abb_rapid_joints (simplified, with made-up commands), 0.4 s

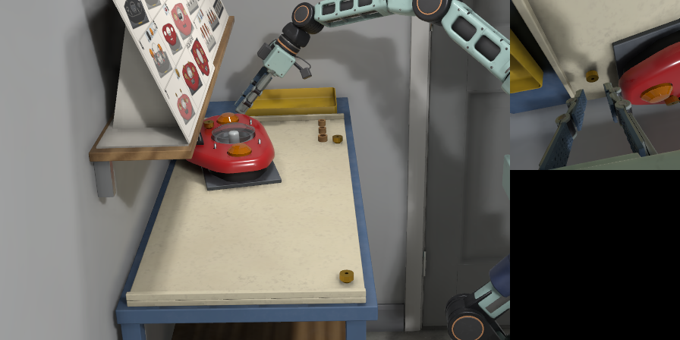R joints 50 56 26 54 11 46 -54, 716 -388 81, 63 9 -77, -13 99 1, 34. Torso joints 230. Base. Camera 524 1719 809, 7 -91 -40, -100 -6 -5
MoveAbsJ [50.5,55.9,25.8,53.9,11.0,45.6,-54.1], v10, fine, tool0;
g_MoveTo 34.4;
Set_torso [229.6];
Set_base [0.0,0.0,0.0];

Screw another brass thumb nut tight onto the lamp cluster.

MoveAbsJ [50.1,56.8,25.6,53.5,10.8,44.7,-54.2], v20, fine, tool0;
Set_base [-0.1,0.1,0.0];
